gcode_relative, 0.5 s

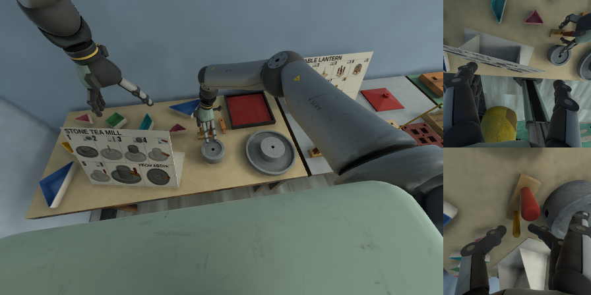R 607 27 882, -11 24 -96, -91 -42 0, 37, tips 0 -28 145, 23 96 135, 0 27 147, -23 96 135. L 506 243 1190, 0 0 -100, 0 -100 0, 126, tips 0 76 145, 23 -74 147, 0 -74 147, -23 -74 147. Base. Camera 121 -7 1548, 47 -7 -88, -14 -99 0

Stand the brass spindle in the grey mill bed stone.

T1 G91 G1 X-0.7 Y0.4 Z-5.6 A0.0 B0.0 C0.0 S32.2
T1 M100 (thumb) 0.0 3.4 -0.1
T1 M100 (index) 0.0 3.1 -2.5
T1 M100 (middle) 0.0 -3.5 0.0
T1 M100 (ring) 0.0 3.1 -2.5
